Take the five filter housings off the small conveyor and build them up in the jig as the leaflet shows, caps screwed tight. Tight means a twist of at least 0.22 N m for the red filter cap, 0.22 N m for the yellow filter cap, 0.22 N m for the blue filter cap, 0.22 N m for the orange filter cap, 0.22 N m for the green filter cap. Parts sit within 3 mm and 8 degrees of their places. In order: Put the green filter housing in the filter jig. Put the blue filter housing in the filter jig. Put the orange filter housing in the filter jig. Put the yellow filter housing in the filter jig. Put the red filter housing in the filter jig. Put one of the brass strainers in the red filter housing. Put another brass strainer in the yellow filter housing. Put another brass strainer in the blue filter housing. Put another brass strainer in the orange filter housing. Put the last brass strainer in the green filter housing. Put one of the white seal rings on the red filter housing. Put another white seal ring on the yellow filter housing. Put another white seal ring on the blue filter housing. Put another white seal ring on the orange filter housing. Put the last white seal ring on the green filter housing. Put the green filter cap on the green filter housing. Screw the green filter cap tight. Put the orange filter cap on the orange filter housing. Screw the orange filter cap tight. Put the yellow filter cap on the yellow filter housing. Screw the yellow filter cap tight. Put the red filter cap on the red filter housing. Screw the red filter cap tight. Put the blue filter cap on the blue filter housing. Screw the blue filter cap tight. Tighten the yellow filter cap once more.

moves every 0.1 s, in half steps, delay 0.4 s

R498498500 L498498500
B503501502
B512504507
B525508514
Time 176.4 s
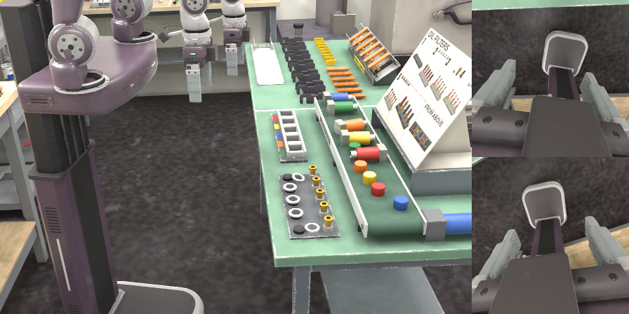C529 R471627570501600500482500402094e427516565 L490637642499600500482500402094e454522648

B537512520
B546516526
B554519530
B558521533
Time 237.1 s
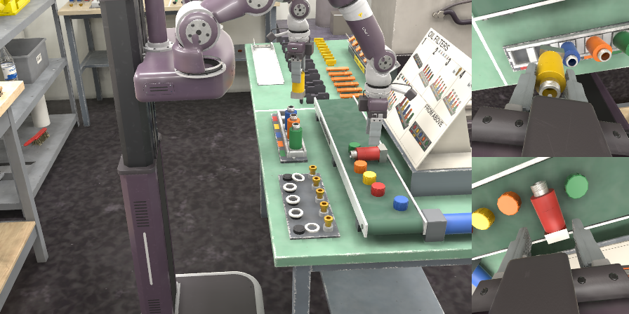C529 R586674593499600500509500600060e544561587 L537659674501600500482500402040e519535674

L496550499
L496526499
hold
hold
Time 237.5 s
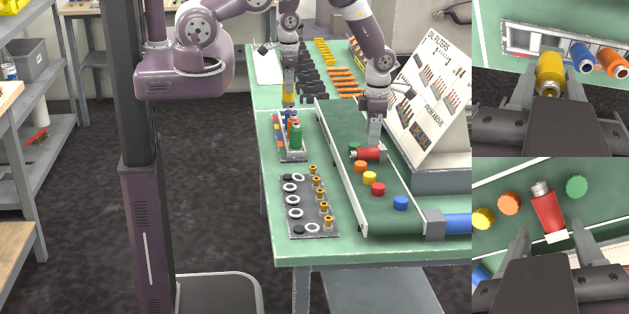C529 R587674593499600500509500600060e544562587 L533673677500600500505500400040e529547677

hold
L500506500
L502516500
L500528500
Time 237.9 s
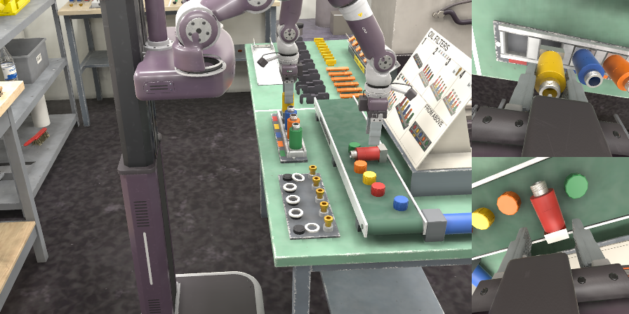C529 R586674593500600500509500600060e544561587 L532678677500600500504500400040e531551677

L500534500
L498532500
L496526499
L496514499
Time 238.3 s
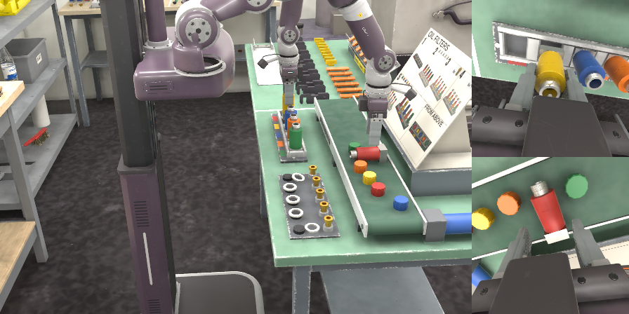C529 R587674593499600500509500600060e544562587 L533681677500600500504500400040e533555677

hold
hold
R496518499
R494538501
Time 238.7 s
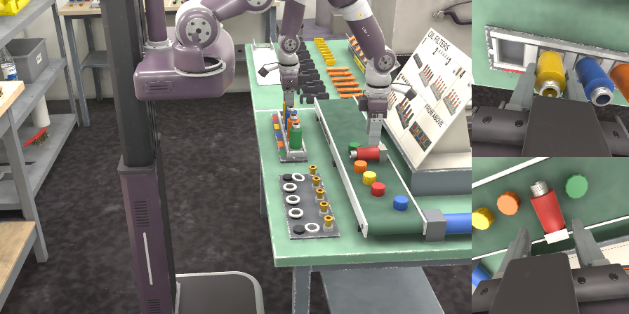C529 R587674593499600500509500600060e544561587 L533688677500600500504500400040e535561678

R494554501
R496558499
R496548499
R496532499
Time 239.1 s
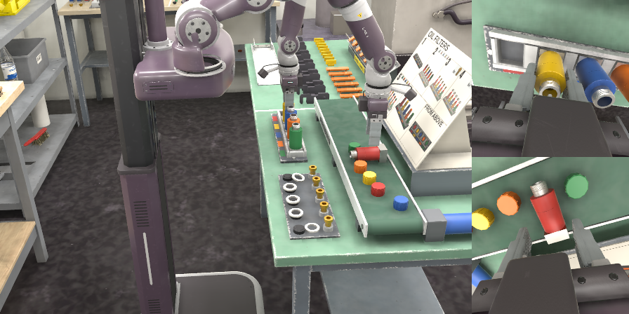C529 R586678593499600500509500600060e545565588 L533688677500600500504500400040e535561678

R496514499
hold
R498498500
hold
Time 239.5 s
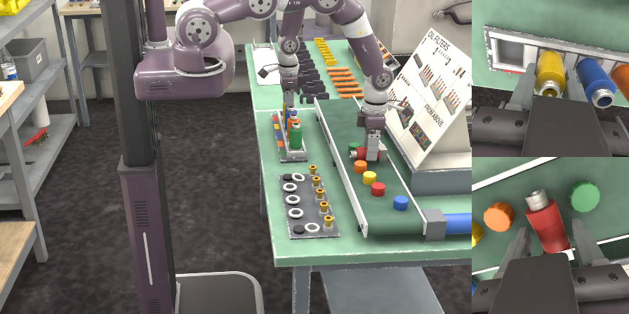C529 R586687593499600500509500600060e547573588 L533688677500600500504500400040e535561678

R498498500500500498460 L498502500500500500517
R498498500500500498460
R498498500500500500460
R498498500500500500490 L500498500
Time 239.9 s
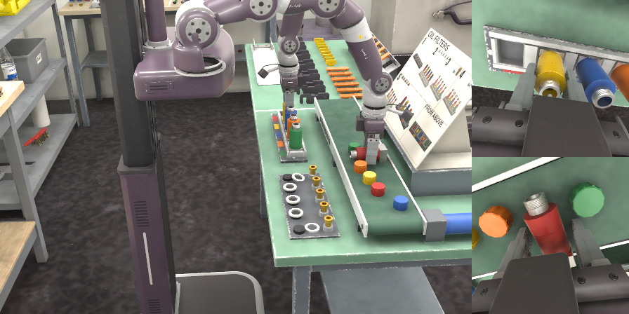C529 R586689593499600500509500600060e547574588 L533688677500600500504500400040e535561678

R498496500500500500490 L500494500
R498480500500500500490 L498474500
R500460500 L498452500
R500438500 L498430500
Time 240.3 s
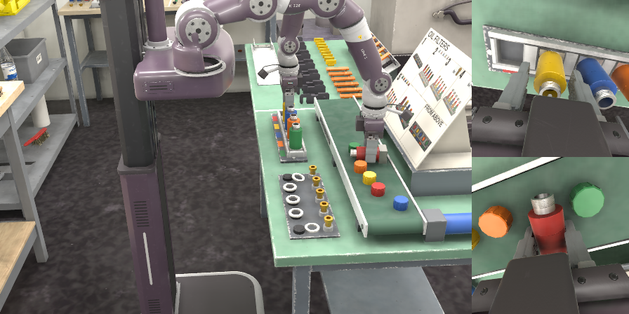C529 R586689593500600500509500600040e547574588 L533688677500600500504500400057e535561678

R496426499 L496418499
R498430500 L496424499
R498448500 L498440500
R500470500 L498466500
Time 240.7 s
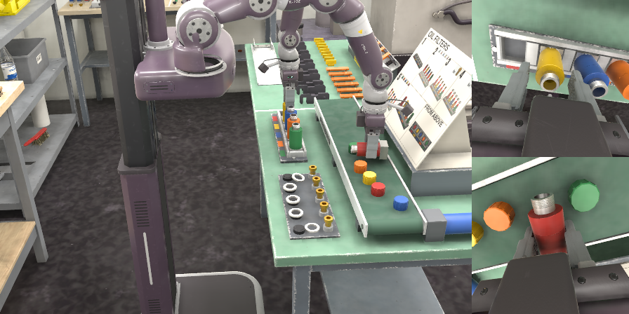C529 R586682593500600500509500600040e545568588 L533679677500600500504500400057e531552678

L500488500
hold
hold
hold
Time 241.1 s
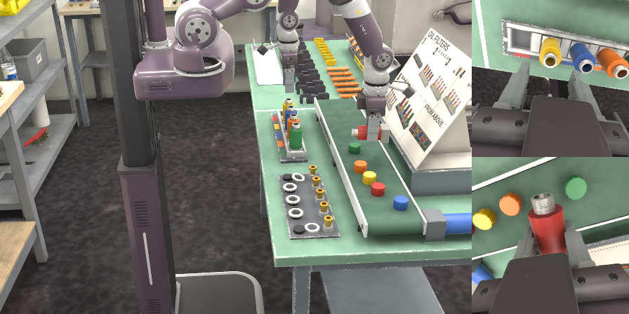C529 R586671593500600500509500600040e543559588 L533667677501600500504500400057e525540677

hold
R496496499
R496496499 L496498501
hold
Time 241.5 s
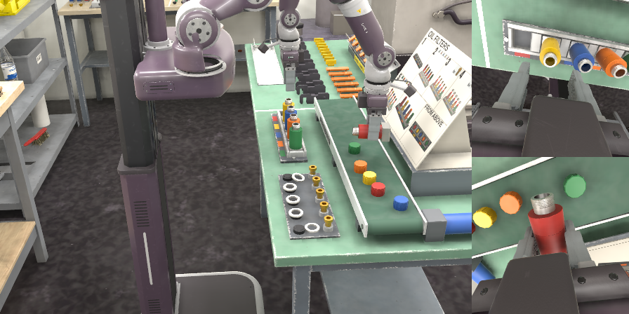C529 R586671593500600500509500600040e543559588 L533667677500600500504500400057e525540677

L496500499
hold
hold
R495494507500512500500 L511486495500508500500
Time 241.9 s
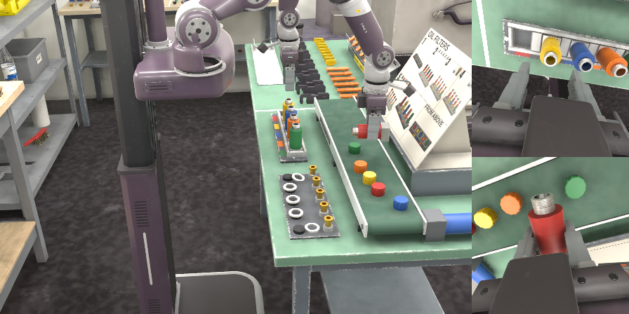C529 R586671593500600500509500600040e543559588 L533667678500600500504500400057e525540677

R492492517500526498500 L523472493500518500500
R491492523500538498500 L532462490500526500500
R487490533500556498500 L547444482500540500500
R484488542500574498500 L564426476500552500500
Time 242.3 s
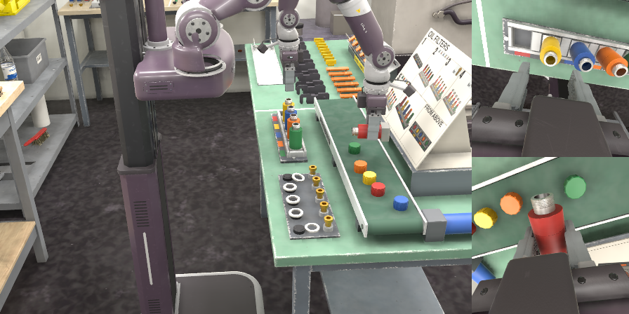C529 R585671594500600500515500599040e543559588 L535665677500600500500500400057e525539677

R481486548501584496500 L574416474500558500500
R481486550503586496500 L576414474500558500500
R481486550504586499500 L576414474500558500500
R483486550504586499500 L570418475500554500500
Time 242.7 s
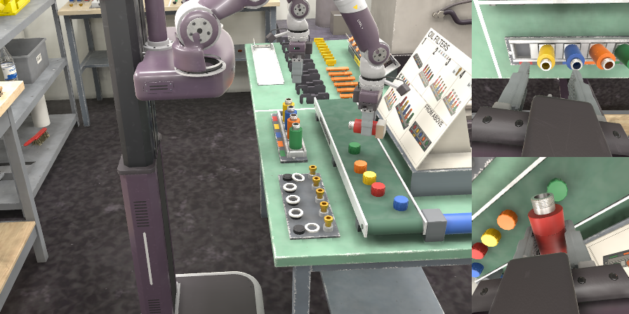C529 R583670600502600500550499586040e541557592 L544655674500600500474500403057e520531673

R483486548504586499500 L559432480500544500500
R483486548504586499500 L544450486500532500500
R481486550506586499500 L523474491500518500500
R481486550506586499500 L506490497
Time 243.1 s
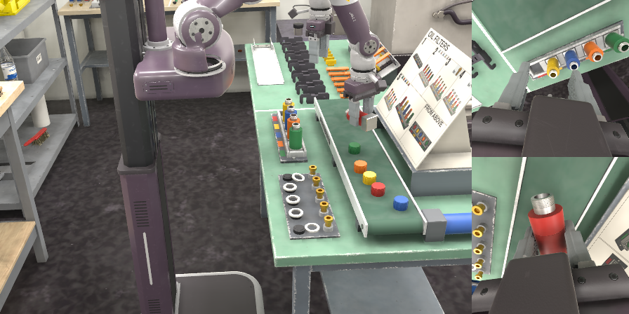C529 R580667612504600501595496532040e538554599 L561635668500600500434500425057e516525670

R481486550508586499500
R481486550508586499500
R483486548508586499500
R485486548512578498500
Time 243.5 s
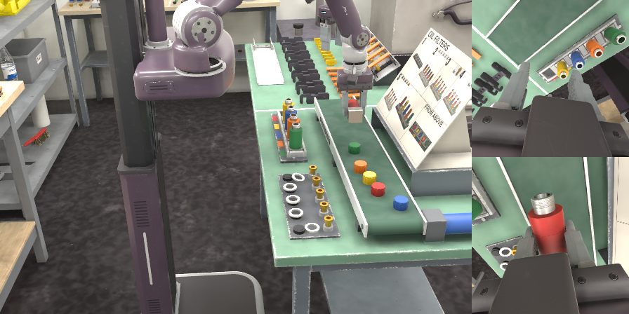C529 R576665623506600502595495470040e535552605 L566630666499600500426499433057e516525669

R487486551520560489500
R489486549526540475500
R492484547529516462500
R493482550533500452500
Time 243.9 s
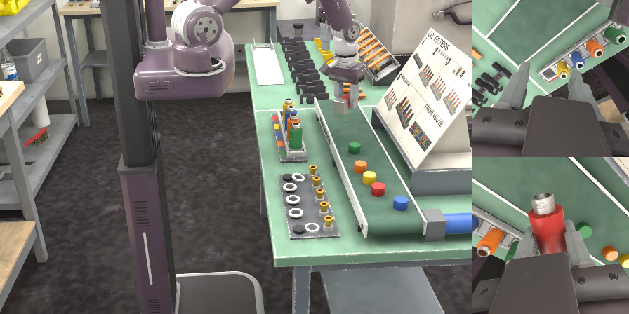C529 R574663634511599506562498422040e531550611 L566630666499600500426500432057e516525670

R493480550536492446500e483500520 Le500502500
R492476555538488445500
R493476554538488445500
R493476552540488447500
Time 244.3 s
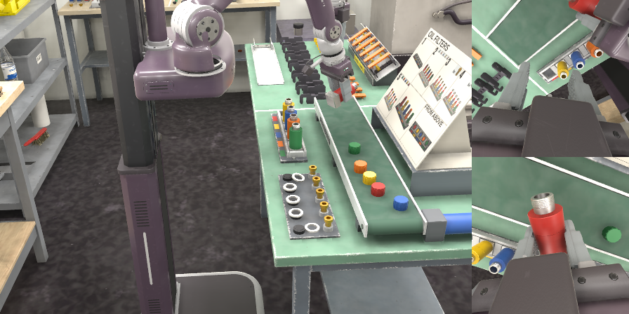C529 R573661643535591522553500415040e525546614 L566630666499600500426499432057e516525670

R489474549540488447500
R488472547541488447500 L496498497
R488472545541490447500
R486474543541490449500
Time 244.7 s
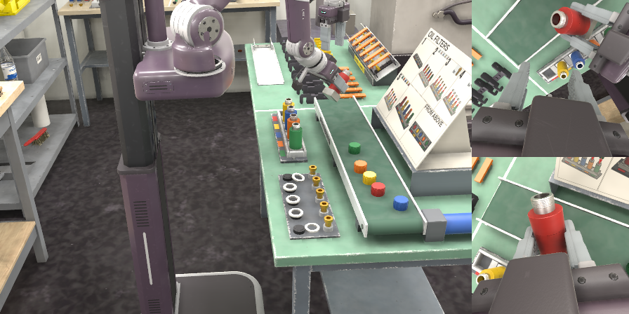C529 R572656656565557550560501420040e524553619 L566631666499600500426500432057e516525670

R487478535536492458500
R489482525526494469500
R492488511515498482500
R494494501
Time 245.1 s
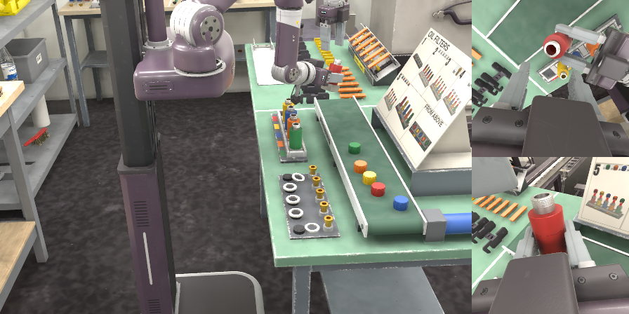C529 R570651665574519564565501424040e524571626 L566630666500600500426500432057e515525669

hold
hold
hold
hold
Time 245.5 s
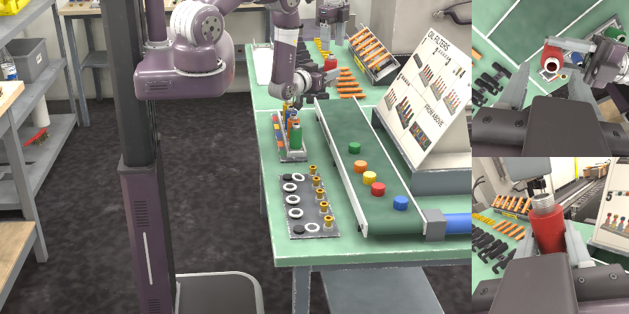C529 R568649669574500567567500426040e523580628 L566631666499600500426500432057e516525669

L500498498
Le506494501
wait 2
L492518497
L490538497
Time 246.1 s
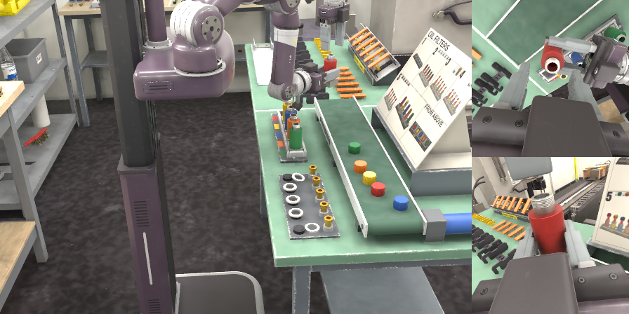C529 R568649669574500567567500426040e523580628 L566631666499600500426499432057e516525669

L490556497
L494560497
L496550497
L496534497
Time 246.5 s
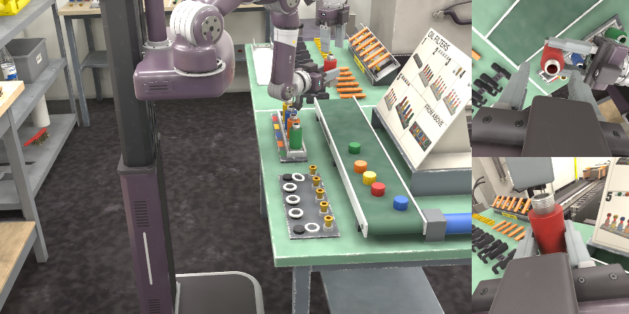C529 R568649669574500567567500426040e523580628 L565636666499600500426500432057e517527669

L496516497
L496502497500500498460
L496498497500500498460
L498498498500500500460
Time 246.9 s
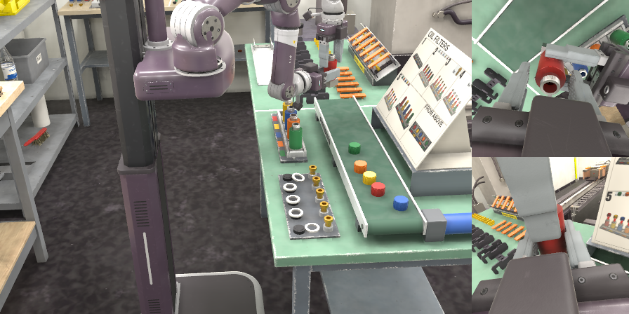C529 R568649669574500567567500426040e523580628 L565646666499600500426499432057e523533669

L498498500500500500490
R500498498498500500517 L498498500500500498490
R498498498 L498498498500500498490
hold
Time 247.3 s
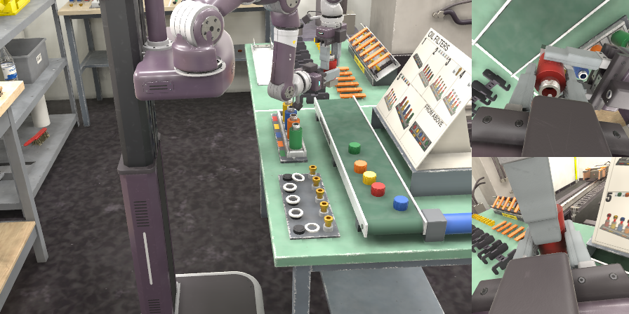C529 R568649669574500567567500426040e523581628 L565646666499600500426499432040e523533669

hold
R495498495
R480498481
R463498463500500502500
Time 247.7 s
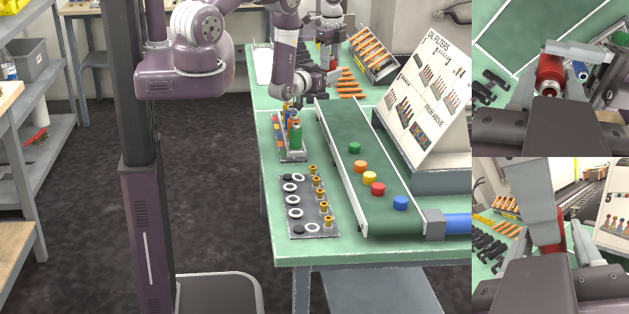C529 R568649669574500567567500426057e523580628 L565646666500600500426500432040e523533669

R450502439495502507500
R447506416490506515483 L494496501500498500500
R458514391482514526500 L476502517500486500500
R473520373475522539500 L453512536500470500500
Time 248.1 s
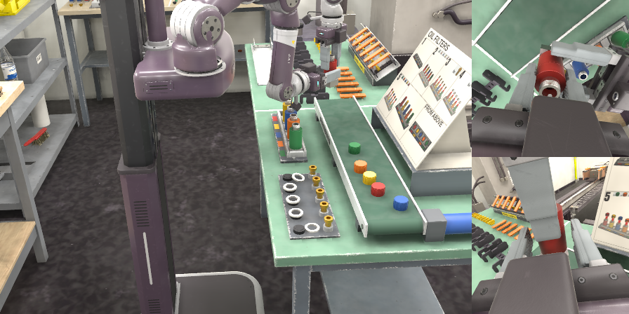C529 R565649665574501567567500426057e523580627 L565646666500600499426499432040e523533669

R480526362469528548500 L428522557500452500500
R483528356468534554500 L411526573500438500500
R483528354472538559500 L404530580500430500500
R481526356476542559500 L405532578502428502500
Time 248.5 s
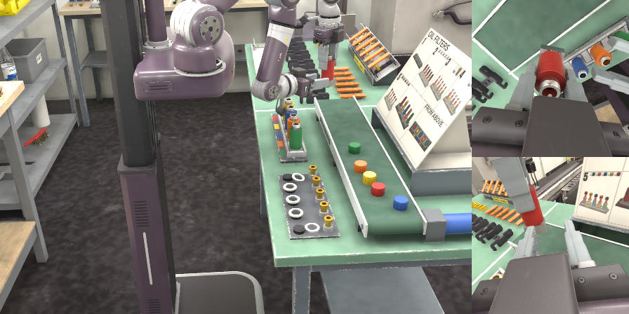C529 R556652644578523559560502420040e525572620 L560648670500600499434499425040e522532671

R477528360478544562500 L416542567502434502500
R475534369481542564500 L432552553500446502500
R476550398485536565500 L457568533500466502500
R477568432487526565500 L480580515502484500500
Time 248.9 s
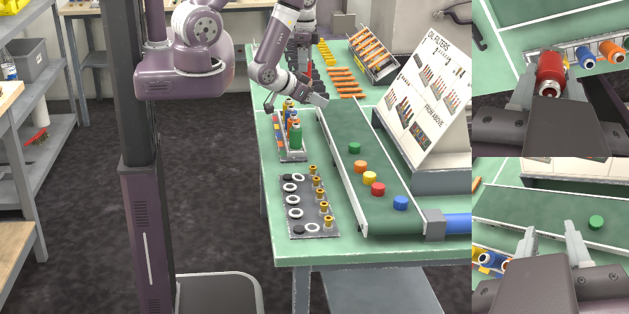C529 R553658614571563531536505407040e529555603 L542655686501600499477499403040e519532682

R481582465487516565500 L491576505
R482588485487508563500 L494560499500498500500
R482576496491506553500 L496532497
R484556498493504539500
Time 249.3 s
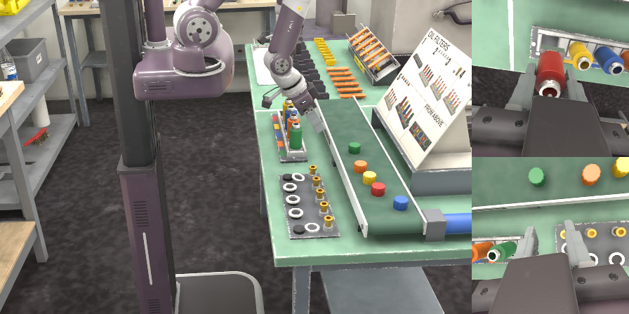C529 R548668593541591508510505401040e532547589 L532669694500600500504500400040e524543691

R488530496495502522500
hold
hold
R498498500500500500500
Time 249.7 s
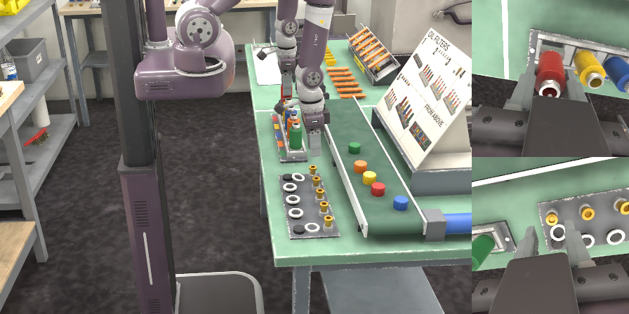C529 R546685591503600501504501400040e539558590 L532678694500600500505500400040e527551693

hold
hold
hold
R498498498
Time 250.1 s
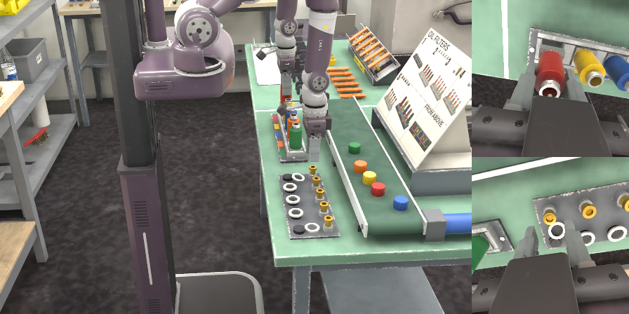C529 R545686591500600500504500400040e540559590 L532678694500600500505500400040e527551693

hold
R501500496 L496494499
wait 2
L498498498
hold
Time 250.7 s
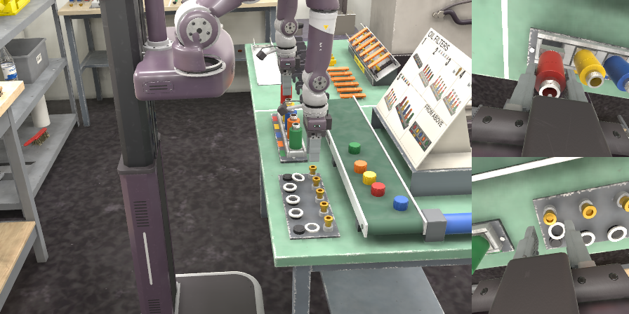C529 R545686591500600500504500400040e540559590 L532678694500600500505500400040e527551693

L498500498
L498504498
L500512498
L500522500
R498498500 L498528500
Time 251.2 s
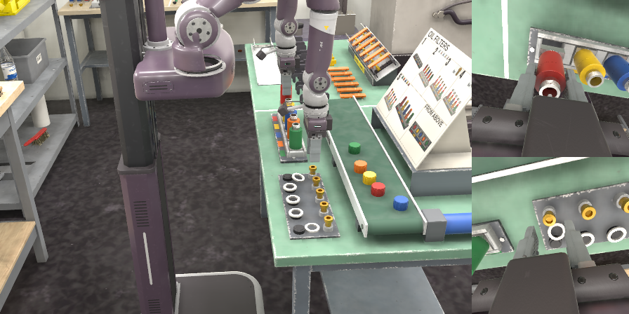C529 R546686591500600500504500400040e540559590 L532678694500600500505500400040e527551693

L498528500
L498526498
L496522497
L498512498
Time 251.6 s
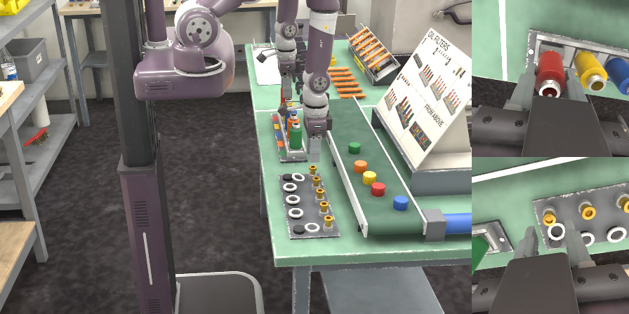C529 R546686591500600500504500400040e540559590 L532683694500600500505500400040e529556693

hold
L498502500
hold
hold
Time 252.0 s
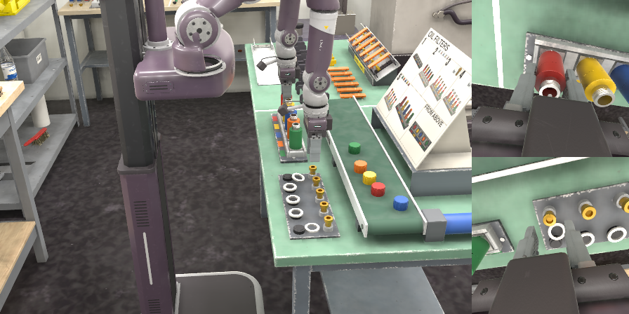C529 R546686591500600500504500400040e540559590 L532687694500600500505500400040e531560693

R498520500
R498542502
R498546502
R500536500
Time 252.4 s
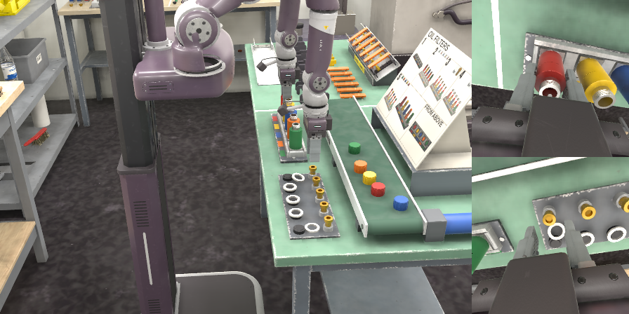C529 R546686591500600500504500400040e540559590 L532687694500600500505500400040e531560694

R498518500
R498504500
hold
hold
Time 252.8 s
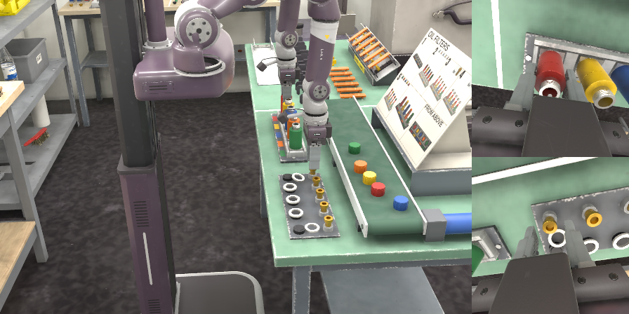C529 R546695591500600500504500400040e543568591 L532687694500600500505500400040e531560694

R498498500500500500461 L498502500500500500517
hold
hold
hold
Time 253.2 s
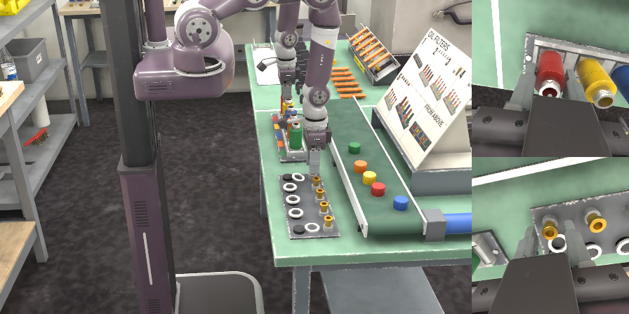C529 R546696591500600500504500400040e543569591 L532687694500600500505500400040e531560694

R498496498 L496494499
R498480498 L496474499
R498462500 L498452498
R498442500 L498430498
